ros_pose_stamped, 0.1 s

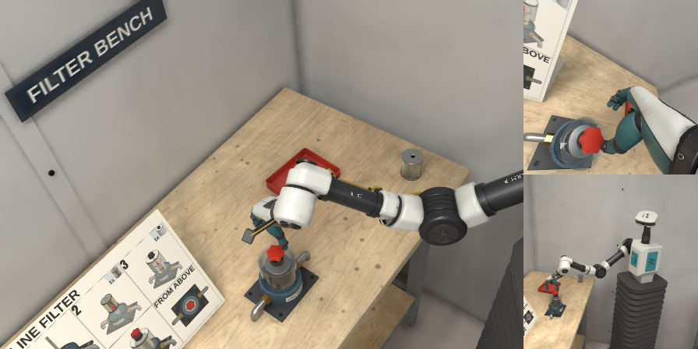R 653 -157 160, -1 0 -100, 65 -76 -1, 65, tips 6 4 123, 24 84 125, 7 84 125, -10 40 66, -21 39 60. Base. Camera 442 587 1254, 18 -64 -75, -98 -13 -12
pose: {position: {x: 0.6534, y: -0.1573, z: 0.1598}, orientation: {x: -0.937, y: -0.349, z: 0.003, w: 0.004}}
gripper: {position: 0.0652}
thumb: {thumb_x: 0.0064, thumb_y: 0.0038, thumb_z: 0.1232}
index: {index_x: 0.0236, index_y: 0.0837, index_z: 0.1254}
middle: {middle_x: 0.0067, middle_y: 0.0842, middle_z: 0.1252}
ring: {ring_x: -0.0099, ring_y: 0.0400, ring_z: 0.0661}
little: {little_x: -0.0214, little_y: 0.0392, little_z: 0.0596}
base: {forward: 0.0000, left: 0.0000, turn_left: 0.000}

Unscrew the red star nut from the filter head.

pose: {position: {x: 0.6715, y: -0.1538, z: 0.1611}, orientation: {x: -0.938, y: -0.346, z: 0.000, w: 0.004}}
gripper: {position: 0.0541}
thumb: {thumb_x: 0.0184, thumb_y: 0.0158, thumb_z: 0.1242}
index: {index_x: 0.0236, index_y: 0.0835, index_z: 0.1254}
middle: {middle_x: 0.0068, middle_y: 0.0844, middle_z: 0.1252}
ring: {ring_x: -0.0099, ring_y: 0.0401, ring_z: 0.0654}
little: {little_x: -0.0211, little_y: 0.0391, little_z: 0.0590}
base: {forward: 0.0000, left: -0.0001, turn_left: 0.000}
